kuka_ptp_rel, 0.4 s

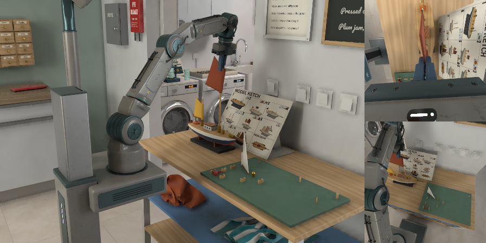R joints -12 34 -7 47 15 98 -83, 635 132 412, 0 19 -98, 100 2 0, 2. Torso joints 553. Camera -511 -1269 671, 53 80 -28, 84 -55 0

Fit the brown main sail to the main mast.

PTP_REL {A1 -2.65, A2 0.77, A3 -1.02, A4 -1.28, A5 -3.43, A6 0.61, A7 1.43}
GRIP(0.1)
